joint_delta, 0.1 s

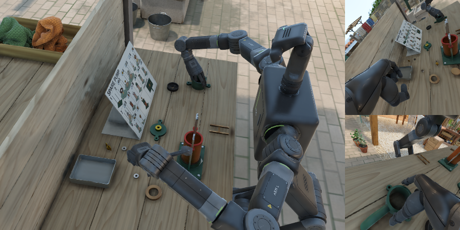R joints 61 66 -75 58 100 -107 -128, 319 -545 814, -23 -22 -95, -57 82 -5, 96, tips 15 -12 123, 23 101 126, 7 106 126, -10 40 66, -21 39 60. L joints 114 74 -96 100 121 -68 -33, 450 306 1102, 5 -7 -100, -53 84 -9, 10, tips 18 -29 106, 18 -65 108, 6 -44 74, -10 -40 66, -21 -39 59. Torso joints 293. Base. Camera 318 943 2000, 6 -70 -71, -99 -15 6

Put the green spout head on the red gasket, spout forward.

R486489499485497516490500t501501500i500504498m500499499r500500499l500500500 L500500500500500500500501t500500501i500500500m500500500r500500500l500500501
